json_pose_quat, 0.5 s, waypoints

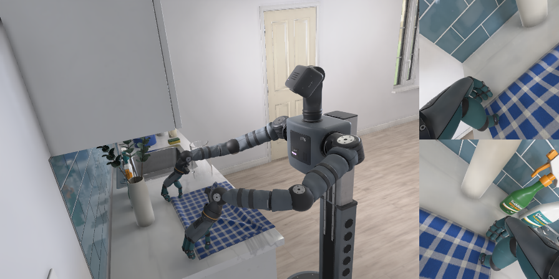R 628 -324 19, -4 0 -100, 99 -14 -4, 40, tips 15 19 124, 21 74 125, 4 74 125, -12 75 121, -27 77 109. L 620 69 18, -2 1 -100, -100 7 2, 41, tips 15 -19 125, 21 -74 126, 4 -74 125, -13 -75 121, -27 -77 110. Camera 753 790 673, -29 -90 -32, -93 34 -13
{"right": {"position": [0.628, -0.324, 0.019], "rotation": [0.013, -0.754, -0.656, 0.014], "gripper": 0.040, "thumb": [0.015, 0.019, 0.124], "index": [0.021, 0.074, 0.125], "middle": [0.004, 0.074, 0.125], "ring": [-0.012, 0.075, 0.121], "little": [-0.027, 0.077, 0.109]}, "left": {"position": [0.620, 0.069, 0.018], "rotation": [0.004, 0.683, -0.731, -0.012], "gripper": 0.041, "thumb": [0.015, -0.019, 0.125], "index": [0.021, -0.074, 0.126], "middle": [0.004, -0.074, 0.125], "ring": [-0.013, -0.075, 0.121], "little": [-0.027, -0.077, 0.110]}}

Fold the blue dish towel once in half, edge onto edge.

{"right": {"position": [0.627, -0.324, 0.016], "index": [0.021, 0.075, 0.126], "middle": [0.004, 0.075, 0.125], "little": [-0.027, 0.076, 0.109]}, "left": {"position": [0.620, 0.069, 0.015], "index": [0.021, -0.074, 0.125], "middle": [0.004, -0.075, 0.125], "little": [-0.027, -0.077, 0.109]}}
